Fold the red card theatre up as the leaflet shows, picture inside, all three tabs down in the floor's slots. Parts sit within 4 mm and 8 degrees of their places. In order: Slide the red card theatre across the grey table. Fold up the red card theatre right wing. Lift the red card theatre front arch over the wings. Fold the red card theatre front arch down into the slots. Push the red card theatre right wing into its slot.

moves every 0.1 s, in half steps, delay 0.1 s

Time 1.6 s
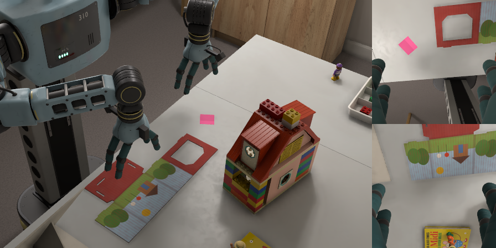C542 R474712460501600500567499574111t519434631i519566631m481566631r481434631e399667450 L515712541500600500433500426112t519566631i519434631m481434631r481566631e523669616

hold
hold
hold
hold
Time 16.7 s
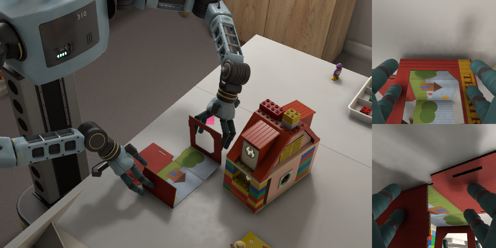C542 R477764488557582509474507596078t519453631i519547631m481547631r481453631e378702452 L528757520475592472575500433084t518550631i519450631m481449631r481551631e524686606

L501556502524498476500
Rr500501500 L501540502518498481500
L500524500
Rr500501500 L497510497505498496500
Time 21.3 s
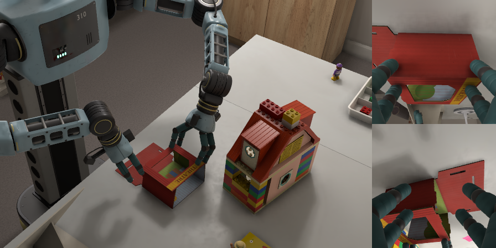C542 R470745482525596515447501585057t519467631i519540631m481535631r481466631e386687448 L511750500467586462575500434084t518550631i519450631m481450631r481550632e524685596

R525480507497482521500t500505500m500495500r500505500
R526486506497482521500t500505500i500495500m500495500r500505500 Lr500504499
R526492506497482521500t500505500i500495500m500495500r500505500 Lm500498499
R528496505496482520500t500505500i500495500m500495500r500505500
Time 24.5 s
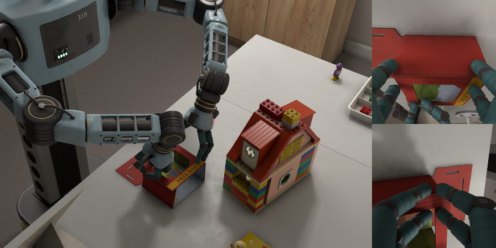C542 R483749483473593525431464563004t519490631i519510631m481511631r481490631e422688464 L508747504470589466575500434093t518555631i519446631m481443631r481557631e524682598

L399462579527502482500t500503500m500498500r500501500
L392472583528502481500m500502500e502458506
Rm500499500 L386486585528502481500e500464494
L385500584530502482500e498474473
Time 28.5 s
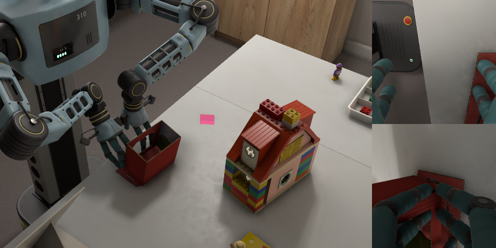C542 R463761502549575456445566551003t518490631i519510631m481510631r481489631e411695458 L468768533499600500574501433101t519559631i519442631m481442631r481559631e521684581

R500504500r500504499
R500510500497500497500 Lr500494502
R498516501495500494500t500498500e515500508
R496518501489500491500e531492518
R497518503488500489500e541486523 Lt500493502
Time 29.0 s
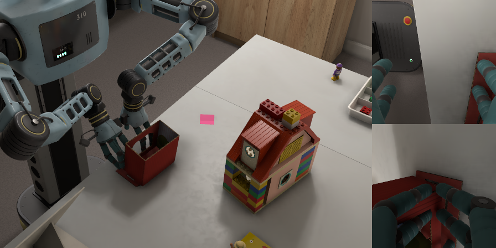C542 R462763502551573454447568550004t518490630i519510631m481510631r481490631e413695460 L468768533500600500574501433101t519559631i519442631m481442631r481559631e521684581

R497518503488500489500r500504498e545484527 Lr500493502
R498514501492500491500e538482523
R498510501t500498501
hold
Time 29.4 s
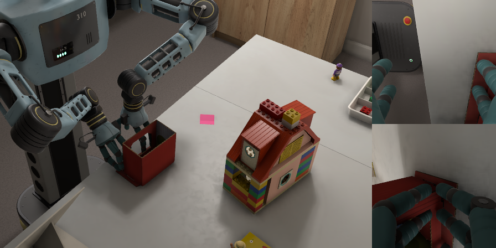C542 R462765502555567450451574546004t518490630i519510631m481510631r481489631e419693463 L468768533500600500574500433100t519559631i519442631m481442631r481559631e521684580

hold
Rt500499501 Lt500493501
Rt500500501 Lr500493501
Lr500492501
R500506500 Lt500493502
R500510500r500505498
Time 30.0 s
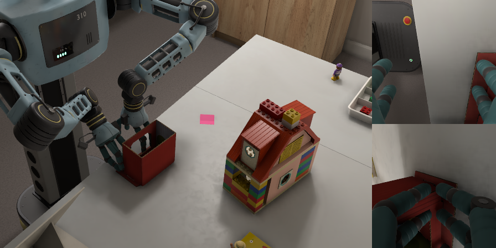C542 R462765502555567450451574546004t519489632i519510631m481510631r481489631e419692463 L468768533500600500574500433100t519558631i519442631m481442631r481558631e521684581

R500512500 Lr500493502
R498514501e504500502 Lr500493502
Rt500501500r500507499
R499510498
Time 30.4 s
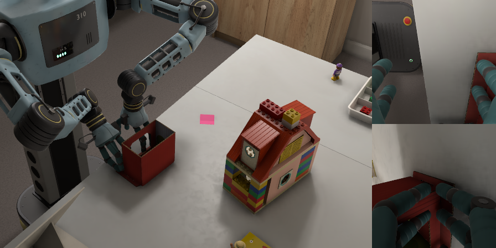C542 R462766502555567450451574546005t519489632i519510631m481510631r481488631e420693464 L468768533500600500574500433100t519558631i519442631m481442631r481558631e521684580

Rt500501499r500508498
hold
Rr500510497 Lt500492502
R500508497500500503500
R500502500r500510497
R497490503501500504500r500511497 Lr500493503
R488482508508500512500
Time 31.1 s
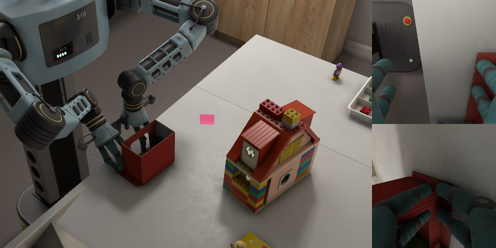C542 R462766502555567450451575545004t519490631i519510631m481510631r481488632e420692464 L468768533500600500574500433100t519558631i519442631m481442631r481558631e521684580

R475476517518500521500r500511497
R459478517526500530500 L495504507r500493502
R451482505530500535500r500497501 L494488508
R442486482533500538500t500488501i500512500m500511500r500482502e426452445 L504470523512500505500
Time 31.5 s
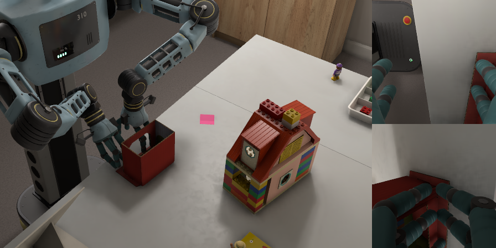C542 R457763505547577457443564552003t519490631i519510631m481511631r481497629e415689459 L468767533499600500574501433099t519557631i519442631m481442631r481558632e521684581

R437486454533500538500t500487501i500513500m500512500r500480502 L528454547520500501500
R434486430534500537500t500489500 L550444570526502496500t500503499r500501499
R441482413536500538500r500492500 L563442585529502494500t500506498r500505498
R453478409533500535500 L563446585529502491500t500506498r500506498
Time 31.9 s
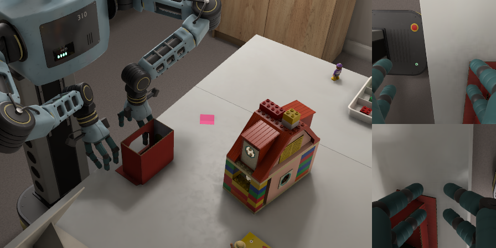C542 R447761497530591472432541561027t519478632i519521632m481522631r481479632e396679449 L473761541499600510574507433094t519553632i519442631m481442631r481552633e523678588

R466472415529500530500e405462479 L558454577526502491500t500504499e509460556
R479474436522500523500e417460490 L544466557520502493500
R491480463
Lr500501500
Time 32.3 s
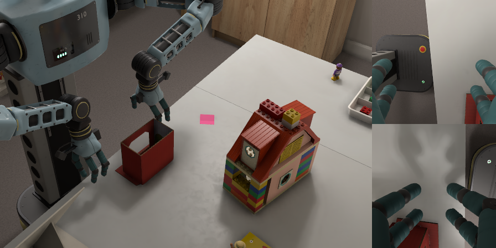C542 R441758485514598487427519566029t519477631i519523631m481523631r481477631e380672446 L482754552503597522574513434099t519558631i519442631m481442631r481557631e525673597

L502496506
hold
hold
hold
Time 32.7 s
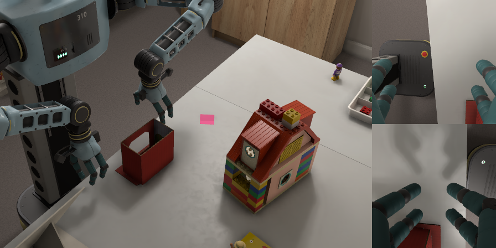C542 R441757484513599489427517566029t519477631i519523631m481523631r481477631e380671446 L483753553504597524574514434099t519558631i519442631m481442631r481558631e525673597

hold
hold
L500500503
hold
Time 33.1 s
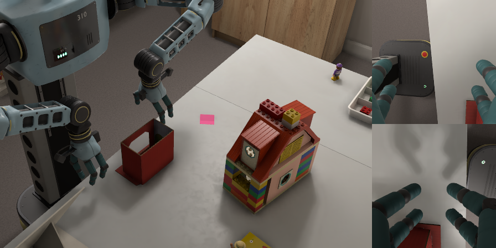C542 R441757484513599489427517566029t519477631i519523631m481523631r481477631e380671446 L483753553504597524574514434099t519558631i519442631m481442631r481558631e525673597

hold
hold
hold
hold
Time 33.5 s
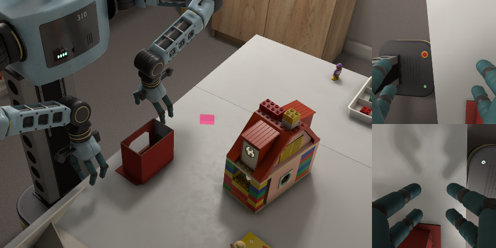C542 R441757484513599489427517566029t519477631i519523631m481523631r481477631e380671446 L483753553504597524574514434099t519558631i519442631m481442631r481558631e525673597

done
